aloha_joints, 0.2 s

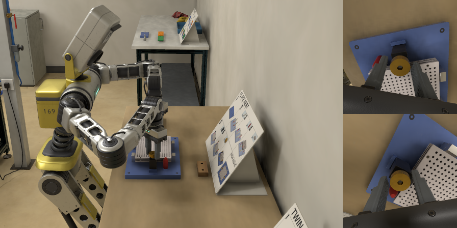R joints 77 56 -69 125 -90 102 -154, 352 -205 92, 0 0 -100, -67 74 0, 41. L joints 89 24 -84 113 -88 96 155, 352 40 94, -1 0 -100, 91 -41 0, 41. Torso joints 380. Base. Camera 393 -1592 869, 2 92 -40, 100 -2 1
[1.558, 0.424, -1.460, 1.981, -1.534, 1.670, 2.701, 0.38, 1.341, 0.978, -1.206, 2.188, -1.573, 1.784, -2.692, 0.37, 0.380, 0.000, 0.000, 0.000]

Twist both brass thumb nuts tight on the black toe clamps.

[1.558, 0.424, -1.460, 1.981, -1.534, 1.670, 2.701, 0.38, 1.341, 0.977, -1.205, 2.188, -1.573, 1.784, -2.700, 0.37, 0.380, 0.000, 0.000, 0.000]
